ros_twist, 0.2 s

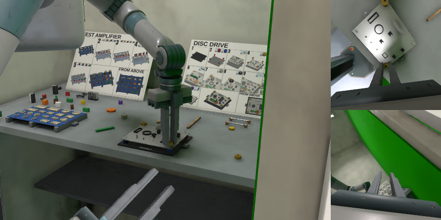R 221 -215 169, 81 36 46, 59 -43 -69, 30. L 412 249 43, 0 0 -100, 97 25 0, 18. Base. Camera 23 -802 512, 32 89 -31, 94 -33 1

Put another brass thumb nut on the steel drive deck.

right_twist: {linear: {x: 0.000, y: 0.000, z: 0.000}, angular: {x: 0.00, y: 0.00, z: 0.00}}
right_gripper: {position: 0.030}
left_twist: {linear: {x: 0.004, y: -0.002, z: 0.000}, angular: {x: 0.04, y: -0.01, z: -2.02}}
left_gripper: {position: 0.000}
cmd_vel: {linear: {x: 0.000, y: 0.000}, angular: {z: 0.00}}
